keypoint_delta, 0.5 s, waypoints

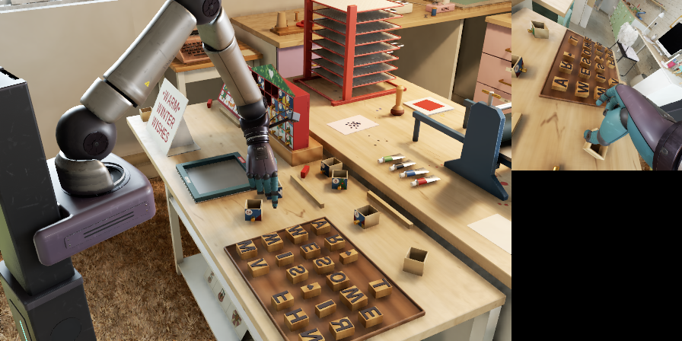R 24 707 1139, 12 99 1, 7 0 -100, 38, tips 15 10 125, 15 84 126, 6 44 74, -10 40 66, -21 39 60. Base. Camera 788, -1 49 87, 100 3 0

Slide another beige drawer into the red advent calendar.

R715495422384493453445493465t500499500m500500501r499500500l500500499
